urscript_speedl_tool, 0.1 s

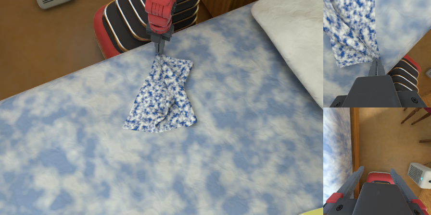R -587 837 712, 0 100 0, -43 0 90, 80. L 10 971 638, 0 100 0, -93 0 36, 2. Camera 1617, 2 92 40, 100 -2 0

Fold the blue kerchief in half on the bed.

speedl(in_tool([0.000, 0.000, 0.000, 0.00, 0.00, 0.00]), a=5) # right
rq_move(0) # right
speedl(in_tool([0.000, 0.000, 0.000, 0.00, 0.00, 0.00]), a=5) # left
rq_move(177) # left
